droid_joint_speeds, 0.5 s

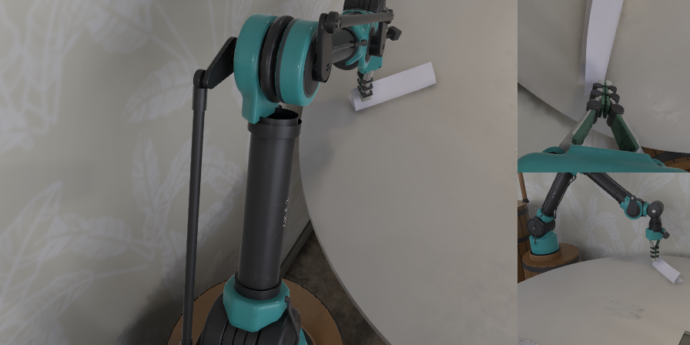R joints -11 37 129 0 90 51, 874 89 793, 0 0 -100, -65 -76 0, 0. Camera 45 -322 1810, 41 41 -81, 53 -83 -16

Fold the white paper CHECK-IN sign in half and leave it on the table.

[0.00, 0.08, 0.09, 0.00, 0.00, 0.00, 0.99]
